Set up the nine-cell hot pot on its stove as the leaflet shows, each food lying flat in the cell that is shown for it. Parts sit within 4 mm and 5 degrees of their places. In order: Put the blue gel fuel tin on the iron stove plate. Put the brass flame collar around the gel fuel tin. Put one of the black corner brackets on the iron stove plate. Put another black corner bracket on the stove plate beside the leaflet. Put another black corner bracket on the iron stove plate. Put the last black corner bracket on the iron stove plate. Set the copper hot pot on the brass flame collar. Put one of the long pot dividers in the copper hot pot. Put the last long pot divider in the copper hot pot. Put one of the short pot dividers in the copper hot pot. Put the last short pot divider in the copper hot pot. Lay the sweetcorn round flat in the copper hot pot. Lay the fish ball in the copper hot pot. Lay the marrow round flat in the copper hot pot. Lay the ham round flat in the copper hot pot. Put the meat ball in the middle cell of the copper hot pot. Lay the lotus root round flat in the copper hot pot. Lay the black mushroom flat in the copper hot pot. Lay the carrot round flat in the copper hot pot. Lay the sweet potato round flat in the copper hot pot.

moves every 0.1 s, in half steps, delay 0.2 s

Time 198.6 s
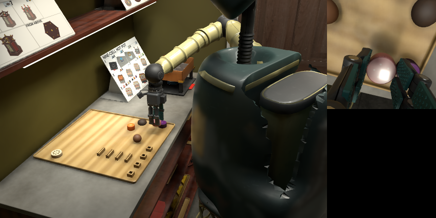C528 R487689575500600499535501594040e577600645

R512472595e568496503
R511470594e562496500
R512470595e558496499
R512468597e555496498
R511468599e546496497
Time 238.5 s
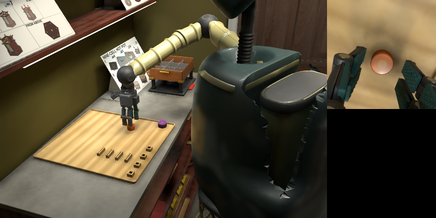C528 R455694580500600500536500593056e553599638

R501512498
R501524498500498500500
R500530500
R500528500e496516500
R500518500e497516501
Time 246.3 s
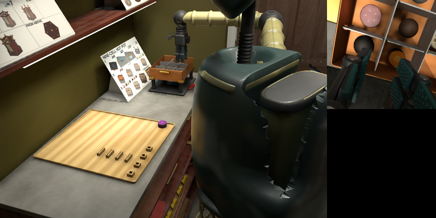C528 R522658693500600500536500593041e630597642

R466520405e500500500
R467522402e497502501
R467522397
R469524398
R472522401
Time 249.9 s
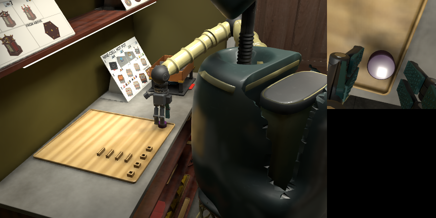C528 R493698585500600500535500593062e589601646

hold
R500500500500500500476
hold
hold
hold
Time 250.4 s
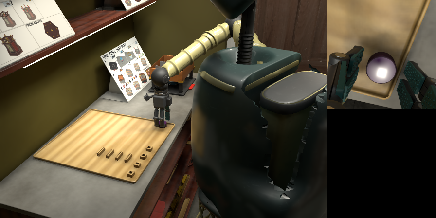C528 R493700585500600500536500593059e588602646

R500496500
R499480502500500500497
R500460506e519486501
R505442521e535480499
R511434543e551472496
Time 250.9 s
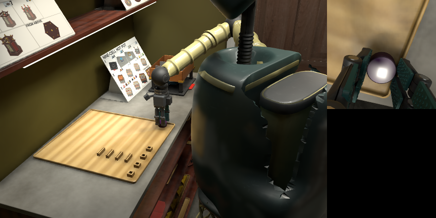C528 R493698585500600500536500593040e589601646

R515438566500500500500e564478495
R515446583e572484496
R518458593e571492495
R520462598e566500496
R524466599e562502494
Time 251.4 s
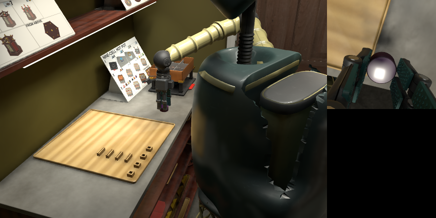C528 R496682599500600499535501594040e604595645

R523468601e554502493
R523470601e548502493
R523470601e542502493
R521468600e533502493
R521466600e528500494
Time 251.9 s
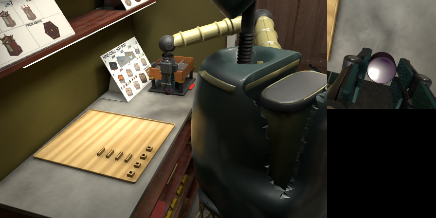C528 R503673627500600499535501594040e620596644

R522466599e524498494
R526466600e521502495
R527468596
R529470597
R528472594
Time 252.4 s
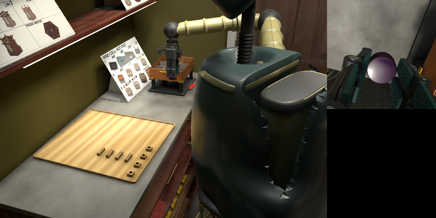C528 R509663655500600499535501594040e629596642

R528468594e503498499
R531464596e504504500
R535464597
R536466595
R535466593
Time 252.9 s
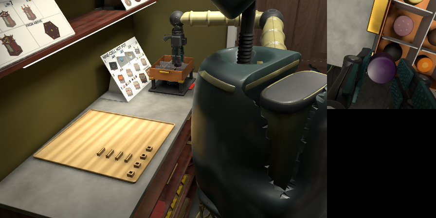C528 R518655682500600499535501594040e631596641

R532468594e484494502
R531472596e476500506
R529486586e474502507
R524502571e476504508
R518520554
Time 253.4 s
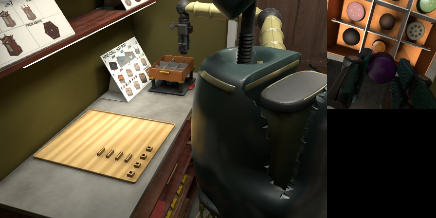C528 R528646709500600499535501594040e628595642

R513538537
R507546520
R502544507
R498538499
R497534497
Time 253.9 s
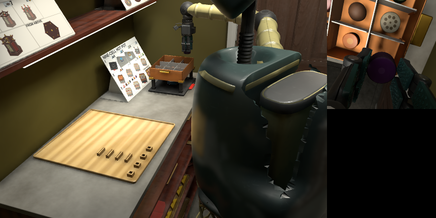C528 R533653723500600499535501594040e624597643

R496520499e501516503
Re499510502
hold
hold
hold
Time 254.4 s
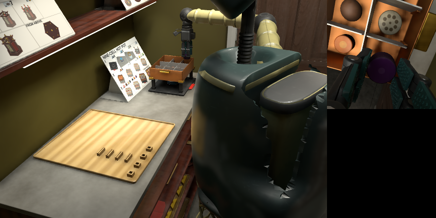C528 R533660723500600499535500593040e624600644

hold
R499498497
R500498496
hold
hold
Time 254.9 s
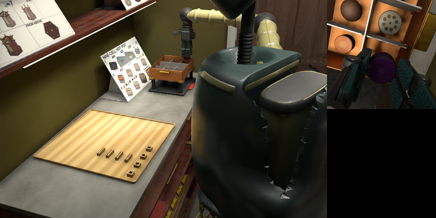C528 R533660723500600500535500594040e624600644

hold
R498516499
R498536499
R497550501
R497554501
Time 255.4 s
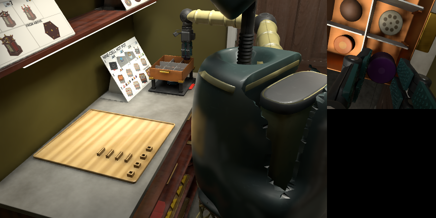C528 R533663723500600500535500594040e624601644

R499552497e500522504
R499544497e504520501
R501530498e501516503
R501518498500500500503e502510501
R501506498
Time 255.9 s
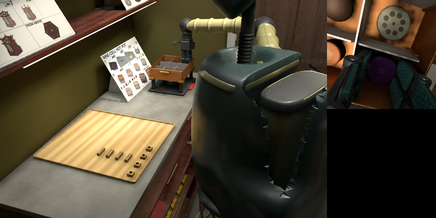C528 R533677723500600499535500594040e623605645

R501498498500500500504
R500486500
R500470500
R501448498
R502436494
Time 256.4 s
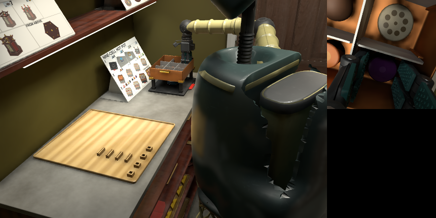C528 R533677723500600499535501594045e623606645

R507436483
R513442466e537488488
R527454442
R537468422500500500540
R541472415500500500540
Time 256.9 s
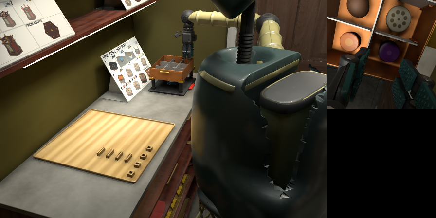C528 R535661718500600500535500594046e628601643

R543472412498500499540e579508473
R543472412498500499540
R544472414498500499526
R545470412
R543472412
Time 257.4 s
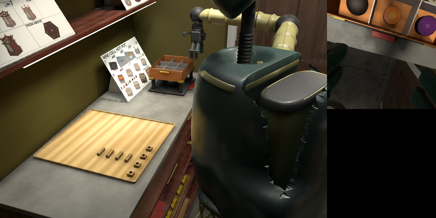C528 R547654695500600501535499594108e650602636

R541474415
R537476422e549522474
R527482442e535522481
R517490462
R505496481
